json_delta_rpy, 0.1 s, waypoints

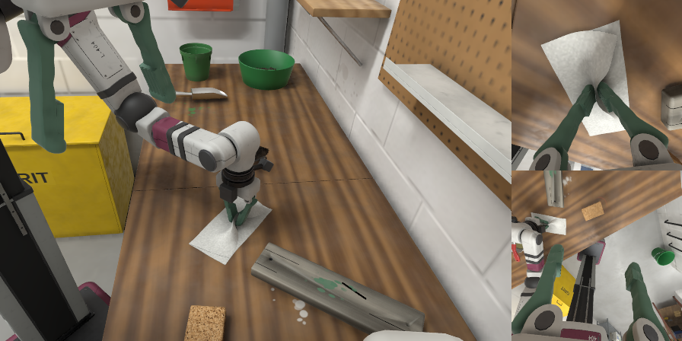R 526 41 440, 0 0 -100, 0 -100 0, 100. L 444 332 15, 0 0 -100, 100 7 0, 3. Camera 788 -106 594, -45 65 -62, 80 60 5

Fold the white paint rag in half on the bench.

{"right": {"position": {"x": -0.5, "y": 0.0, "z": -0.1}}, "left": {"position": {"x": -18.2, "y": -1.1, "z": 32.3}, "rotation": {"roll": 1.2, "pitch": -20.8, "yaw": -0.2}, "grip": 0.06}}
